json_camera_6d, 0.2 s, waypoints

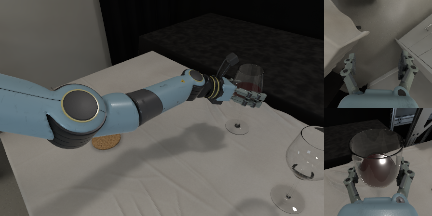R 276 -53 710, 88 4 47, 37 56 -74, 90. L -871 -34 908, 4 80 60, -100 -2 9, 104. Camera 569, -4 -78 -62
{"right": {"position": [0.276, -0.053, 0.710], "rotation": [0.291, -0.825, -0.485, 0.369, 0.564, -0.739], "gripper": 0.090}, "left": {"position": [-0.871, -0.034, 0.908], "rotation": [-0.086, 0.600, -0.795, -0.996, -0.021, 0.092], "gripper": 0.104}}

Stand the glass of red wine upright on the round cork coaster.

{"right": {"position": [0.262, -0.065, 0.698], "rotation": [0.285, -0.831, -0.478, 0.376, 0.555, -0.742], "gripper": 0.075}, "left": {"position": [-0.871, -0.033, 0.908], "rotation": [-0.086, 0.601, -0.795, -0.996, -0.020, 0.092], "gripper": 0.104}}
